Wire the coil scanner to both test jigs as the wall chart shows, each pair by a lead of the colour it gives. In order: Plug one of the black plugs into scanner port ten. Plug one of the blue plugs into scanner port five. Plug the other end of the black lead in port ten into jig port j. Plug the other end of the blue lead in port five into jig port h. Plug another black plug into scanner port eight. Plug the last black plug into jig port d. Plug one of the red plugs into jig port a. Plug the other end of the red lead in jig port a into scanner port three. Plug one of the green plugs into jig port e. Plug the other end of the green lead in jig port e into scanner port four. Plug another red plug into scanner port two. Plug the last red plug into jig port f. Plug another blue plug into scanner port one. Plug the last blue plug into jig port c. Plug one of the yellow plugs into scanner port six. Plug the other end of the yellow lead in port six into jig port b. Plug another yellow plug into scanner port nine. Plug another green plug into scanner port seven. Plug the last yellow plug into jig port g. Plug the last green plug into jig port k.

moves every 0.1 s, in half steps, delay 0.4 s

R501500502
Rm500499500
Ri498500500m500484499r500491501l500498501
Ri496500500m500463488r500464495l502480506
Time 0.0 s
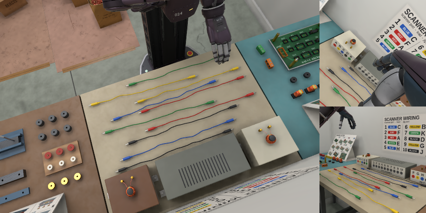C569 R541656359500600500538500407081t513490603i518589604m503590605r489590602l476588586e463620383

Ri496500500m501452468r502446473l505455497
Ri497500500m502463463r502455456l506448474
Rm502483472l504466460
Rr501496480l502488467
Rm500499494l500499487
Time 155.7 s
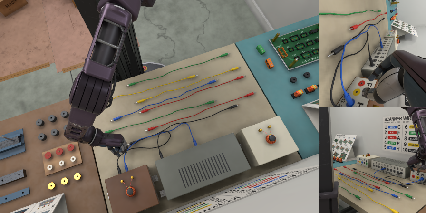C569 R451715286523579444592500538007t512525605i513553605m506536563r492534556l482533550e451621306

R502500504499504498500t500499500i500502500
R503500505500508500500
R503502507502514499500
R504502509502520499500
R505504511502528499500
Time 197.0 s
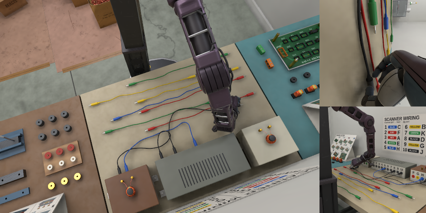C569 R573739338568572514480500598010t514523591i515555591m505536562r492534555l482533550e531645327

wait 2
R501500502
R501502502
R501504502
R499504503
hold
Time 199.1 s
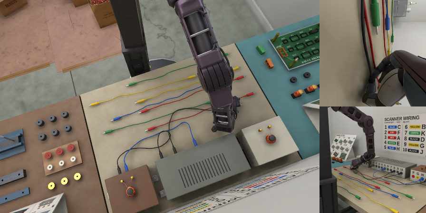C569 R573740338568572514480500598004t514528590i515553592m505536562r492534555l482533550e532646328

Rt501503498i501495497m500500497r500500497l500500498
Rt501505498i501494497l501500498
R499500503i501496498m500500497l501500498
Rt500503499i500497499m500500497r500500498l501500498
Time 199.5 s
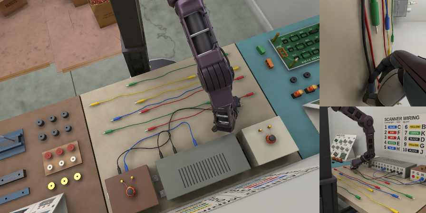C569 R573740338568572514480500598004t514527591i515550592m505536562r492534555l482533550e532646328

R499496503t500502500i500498500r500500498l500500498
R498490501t500502499m500500498r500500498
R500482500500504500500r500501498l500501499
R500474500500510500500t500502499r500501499l500501499
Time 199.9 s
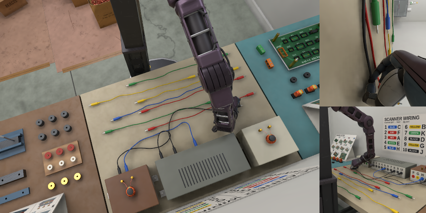C569 R573740338568572514480500598002t515527590i515548591m505536559r492534553l483533548e532646328

R502470504500518500500
R502472504500526500500
R501476502500530500500
R500478500500534500500
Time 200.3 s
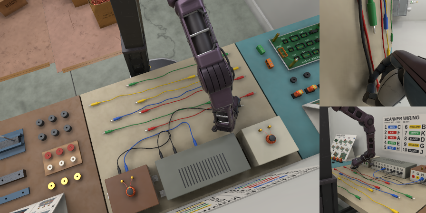C569 R573738338568572513481500598002t515527590i515548592m505536557r492535550l482533546e532644327

R502482499502534499500
R502488499502534499500
R503494496499534498500
R502498495499534498500
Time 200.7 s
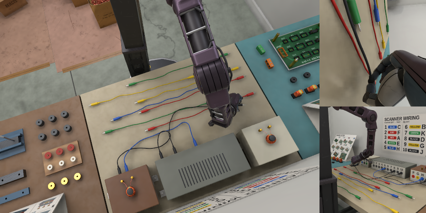C569 R573733338569572501499500600002t514527590i515548592m505536557r492535550l482534546e528637324

R502500495500534500500i501497498m500500501r500500501
R504500494500532500500
R504500494500534500500
R504500494500534500500
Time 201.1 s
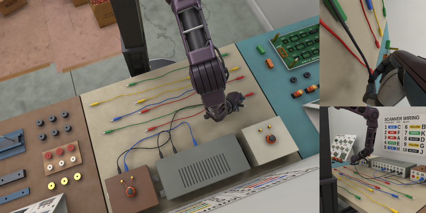C569 R574731336568572485522500598002t514527590i515548592m505536557r492535550l482534546e524634322

R504500494500534500500
R506498493500534500500
R506498493500534500500
R503500492500534500500
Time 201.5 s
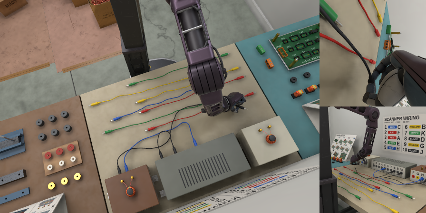C569 R574732335563572471543499590002t514527590i516548591m505536557r492535551l482534546e523634322

R504500494500534500500
R506500493500534500500
R506500493500534500500
R506500493498534501500
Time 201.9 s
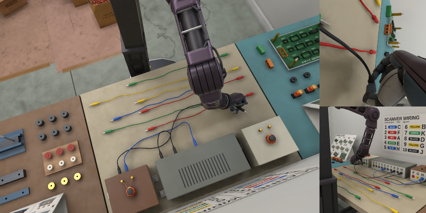C569 R575732332554572457562499578002t514527590i516548591m505536557r492535551l482534546e523634322

R505500491498534501500
R506500490500534500500
R507502488500532500500
R508504485500530500500
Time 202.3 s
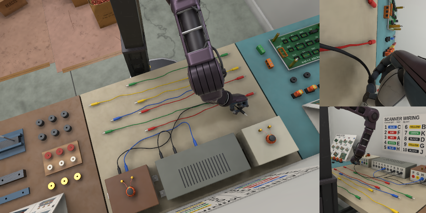C569 R576732330543573447578499562002t514527590i516548591m505536557r492535551l482534546e524635322

R509504482497526499500
R508502481499520498500
R507502481500512500500
R506500484500506500500
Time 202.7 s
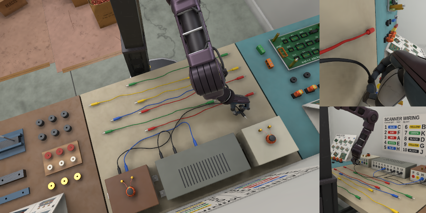C569 R577732328530573438590499544002t514527590i516548591m505536557r492535551l482534546e525637323

R504500489
hold
hold
Rt501503499
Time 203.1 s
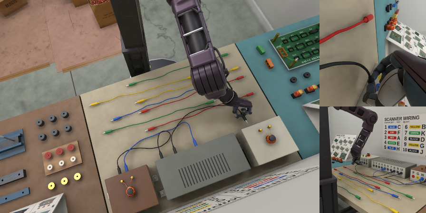C569 R578733324523573435595499533002t514527590i516548591m505536557r492535551l482534546e526639324

hold
R501500502
R503500501500504500500
R504500500500508500500
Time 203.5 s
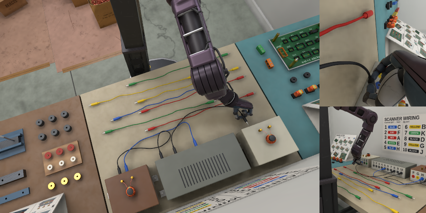C569 R579733322523572435595499532002t514527590i516548591m505536557r492535551l482534546e526639324

R506498499500510500500
R505498497500508500500
R503498496
R503500496498502501500
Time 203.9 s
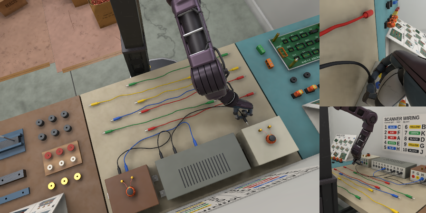C569 R579733322522572434595499531002t515527590i516548591m505536557r492535551l482534546e526639324

R503500496
R503498496
R500498496
R502498495
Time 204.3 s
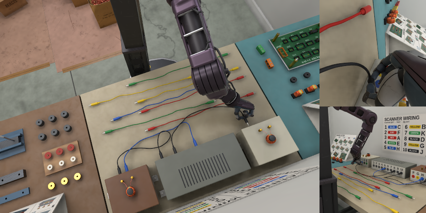C569 R580733321519572434596499526002t515527590i516548591m505536557r492535551l482534546e527639324

R502498495
R503498496
R503498496
R503500496
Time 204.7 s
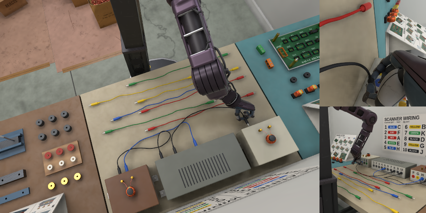C569 R580733320518572433597500526002t515527590i516548591m505536557r492535551l482534546e527639324

R502500495
hold
R501498497
hold
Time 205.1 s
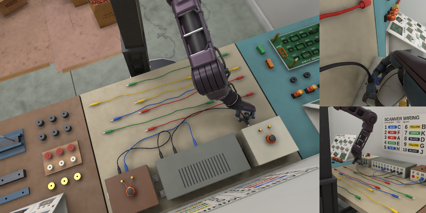C569 R581733319518572433597500526002t515527590i516548591m505536557r492535551l482534546e527639324

hold
hold
R500498500497500499500t501504499i500497500m500500499r500500499
R500498500494500496500m500501499
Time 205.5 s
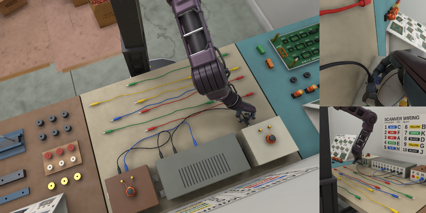C569 R581733319518572433597500526002t515527590i516548591m505536557r492535551l482534546e527639324

R500498500489500496500t500505498i500496499m500501498r500500498l500501499
R497498499489500496500t500505498
R497498499490500498500i501495498m500500498r500501498l500500498
Rm500500498l500500498
R500500500m500500498r499501498
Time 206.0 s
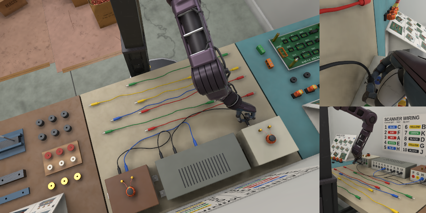C569 R581733318519571432597499526002t516528590i516548592m505537557r492535550l482534546e527639324

Rl500501499
hold
Rt501507497i501493496
Rt501512494i502489493r500500501l500500501
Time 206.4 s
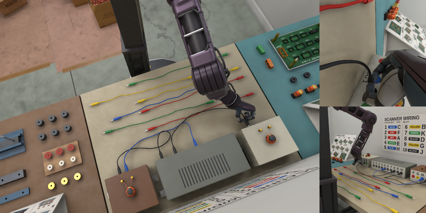C569 R581732318520566428596499526002t515528590i516548592m505537555r492536548l482534544e527641325

Rt502517491i503485490
Rr501500500
Ri504484490r500500499
Rl500500499
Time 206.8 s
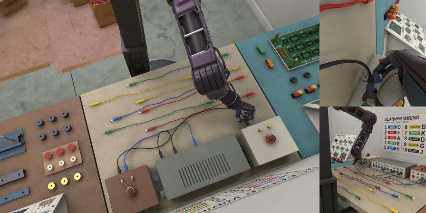C569 R581733318520566428596499526002t515528590i516548592m505537553r491536547l482535543e527641325

Ri504484489
hold
hold
R499500498
R502500495
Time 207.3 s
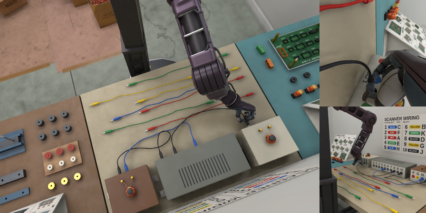C569 R581733318520566428596499526002t516528590i515548592m505537553r491536547l481535543e527641325

R503500492
R504500489
R502500490
R504500489
R505500487
R505500487
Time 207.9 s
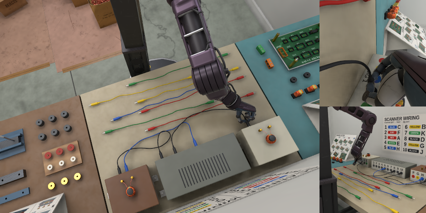C569 R581733317520566428596499526002t516528590i515548592m505537553r491536547l481535543e527641325

R506500484
R505502482
R505502482
hold
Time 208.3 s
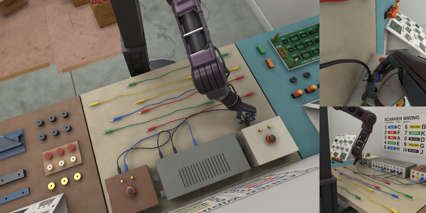C569 R581733317520566428596499527002t516528590i515548591m505537553r491536547l481535543e527641325

R505502487t499517491i503485491m500501499
hold
hold
hold
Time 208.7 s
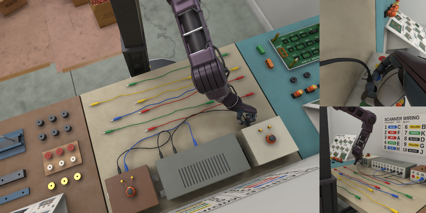C569 R582733315521566428596499527002t517528590i515548591m505537553r491536547l481535543e527641325

R501502493
R502502495
R500502496
R501502497
R500502500
hold
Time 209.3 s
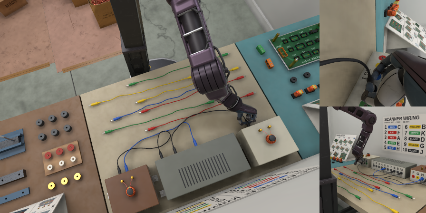C569 R582732315521566428596499526002t517528590i516548591m505538552r491536547l481535543e527641325

R498502501
hold
hold
hold
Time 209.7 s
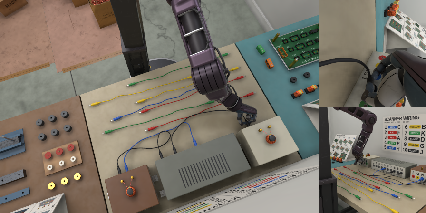C569 R582732315520566428596499526002t517528590i516548591m505538552r491536547l481535543e527641325

R499502503
R498502505
R499502507t499517490i503484489
R497502508
hold
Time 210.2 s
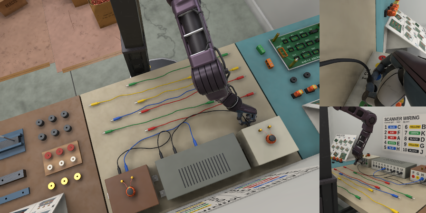C569 R582732315521566428596499526002t516528591i516548592m505538552r491536547l481535543e527641324

R497500508t500512493i502487492
Rt502513493i503486491
Rt502514491i503484489
Rt503516491i503483488
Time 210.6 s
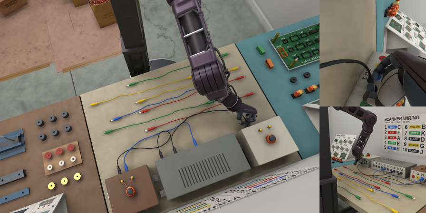C569 R581733316520566428597499526002t514529591i516548592m505538552r491536547l481535543e527641325

R500498504
hold
Ri504483487
hold
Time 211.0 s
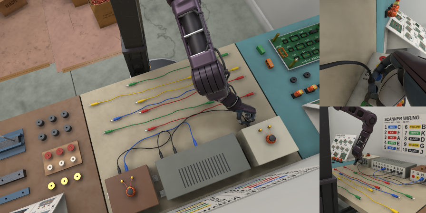C569 R581733316520566428597499526002t512529590i515548593m505538552r491536547l481535543e527641325

Rt502508496i502490495
Rt500501500i500499500
Rt500498500i500502500
Rt500495500i499505499
Rt500492501i499508499m500499502r500500501l500500501
R501500502t501493501i499507499m500499506r500497503l501498503
Rt502498500i500503500m500498506r500498505l500499503
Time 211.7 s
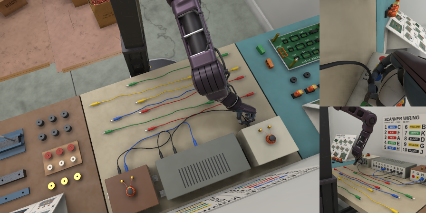C569 R581733316520566428597499526002t512529591i516549593m505538552r491536547l481535543e527641325

Rt502501499i500500499m500499506r500499503l501499505
Rt501502499m500500505r500500502l501499504
Rr500500502
Rl500499502
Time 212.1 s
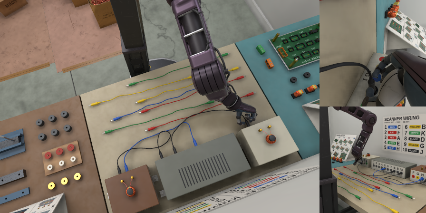C569 R581733316520566428596499526013t513521591i514556592m505537556r491534549l482534544e527641325

Rr500500502
Rr500500502l500500501
R501496502
R498490505r500500502
R498480510
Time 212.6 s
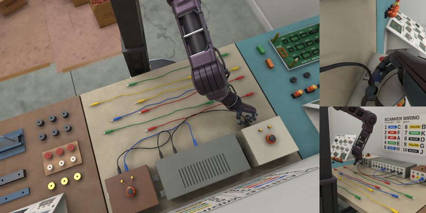C569 R581733316520566428596499526010t514523590i515556591m505537562r491534553l482532550e527641325

R495476518500494500500
R498474523500484500500
R496478529501474502500
R497480532501470502500
R496482533501466502500
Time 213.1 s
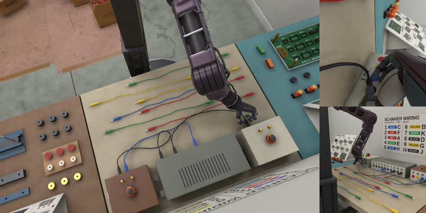C569 R581731317520566428596499526010t514523590i515556591m505537562r491533555l482533550e527640324

R498482534501466502500
R499486531501464502500
R501488530501466502500
R502494528501464502500
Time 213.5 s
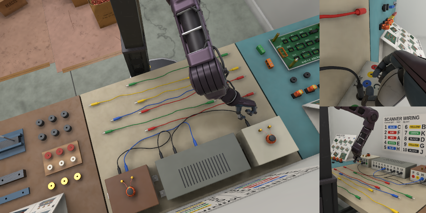C569 R580727322530567432592500540010t514523590i515556591m505537562r491533556l482533550e524635322

R506498526502464504500
R507502523502464504500
R507504523502466504500
R508504523501466502500
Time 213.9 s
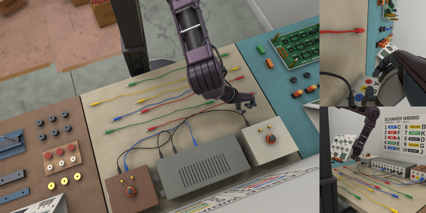C569 R580724328544567441580500560010t514523590i515556591m505537562r491533556l482533550e523631321

R508504523502466504500
R508504523502466504500
R507506523502466504500
R507506525502464504500
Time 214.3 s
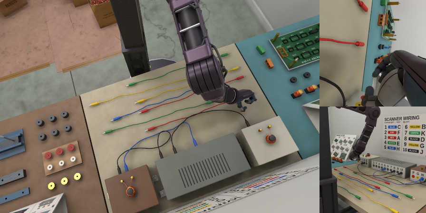C569 R582724333555569453564501577010t514523590i515556591m505537562r491533556l482533550e522630321

R508504523502464504500
R508504523502466504500
R508504523502466504500
R509506524502466504500
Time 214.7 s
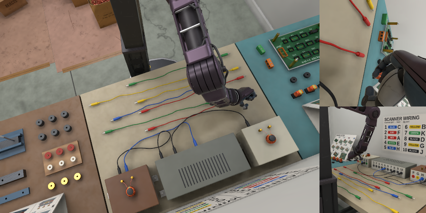C569 R583725337563570467545502589010t514523590i515556591m505537562r491533556l482533550e523631321

R508506523502464504500
R509504524501464502500
R507504525502464504500
R507506523500466504500e535510514
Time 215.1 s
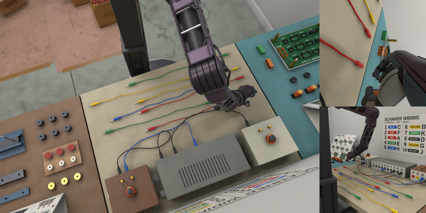C569 R585726342567572483524501597010t514523590i515556591m505537562r491533556l482533550e525632322

R508510523502466504500
R510516522500468500500e546518523
R509526520502472499500
R510530517501478497500e544532528
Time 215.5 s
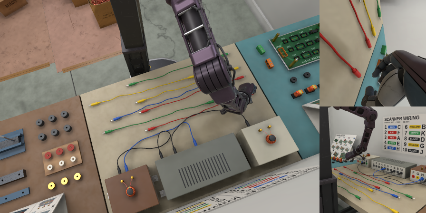C569 R586727346568573499500501600010t514523590i515556591m505537562r491533556l482533550e528635323

R507532514503482496500
R508526512502486495500
R504520509501490497500e524524522
hold
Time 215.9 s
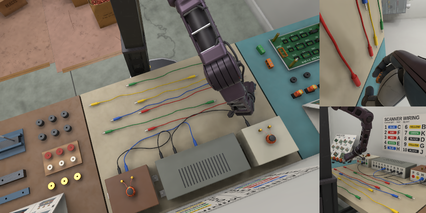C569 R588731350566574514479500598010t514523590i515556591m505537562r491533556l482533550e536638327

R502502504
hold
hold
hold
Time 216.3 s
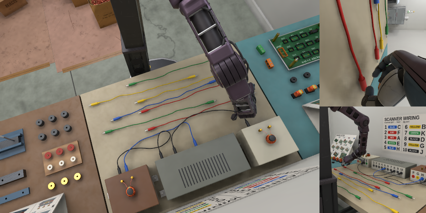C569 R589736352566572522469499595010t514523590i515556591m505537562r491533556l482533550e542644332

hold
R498500501
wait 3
R498500501
R500502500
R500506500
R501510502
R501512502497498499500
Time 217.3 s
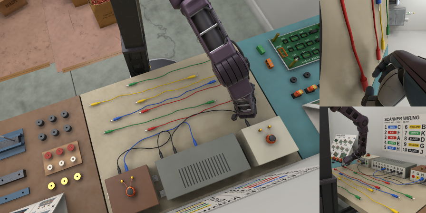C569 R590737352566572523468499595010t514523590i515556591m505537562r491533556l482533550e543644333

R501510502
R500506500
R498504501
hold
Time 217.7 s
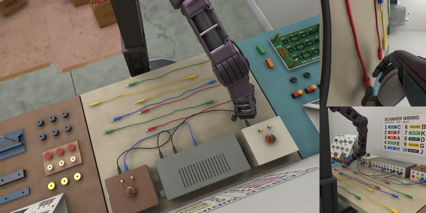C569 R590738352566572523468499595010t514523590i515556591m505537562r491533556l482533550e544646334

hold
hold
R501500502
R501504502
